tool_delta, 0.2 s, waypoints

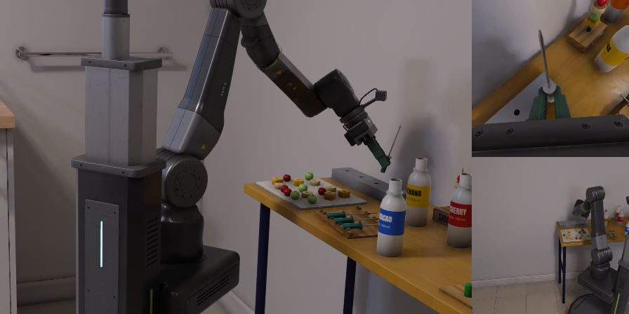R 389 427 1888, 59 78 -19, -26 -4 -96, 11. Base. Camera 1352, 1 22 98, 100 -4 0

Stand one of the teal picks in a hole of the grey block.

R510479518496526509495 B501500500
